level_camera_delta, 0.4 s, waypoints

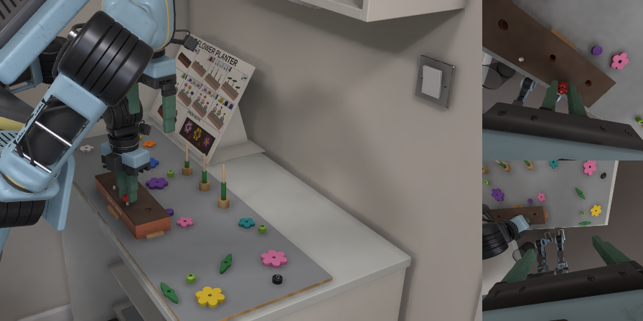R -165 448 1103, 0 100 0, 65 0 -76, 110. L -251 708 1261, 0 100 0, 79 0 -61, 20. Base. Camera 784, 1 44 90, 100 -1 0

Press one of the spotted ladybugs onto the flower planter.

L500508500500500500481 B500500500
